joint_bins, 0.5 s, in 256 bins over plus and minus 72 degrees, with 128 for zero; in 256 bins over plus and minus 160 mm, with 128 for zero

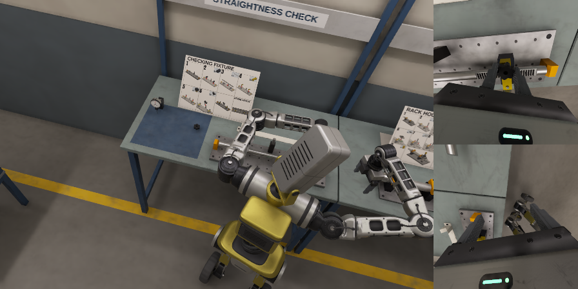R joints 129 64 -108 113 -67 100 -79, 370 -282 200, 0 0 -100, -80 -60 0, 100. L joints 93 9 -85 83 -87 97 -107, 444 -20 105, 0 0 -100, -1 -100 0, 33. Torso joints 368. Base. Camera -634 -30 1348, 56 26 -79, 52 -85 8

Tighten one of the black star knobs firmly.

128 128 128 128 128 128 128 231 128 128 128 128 128 128 120 67 128 128 128 128
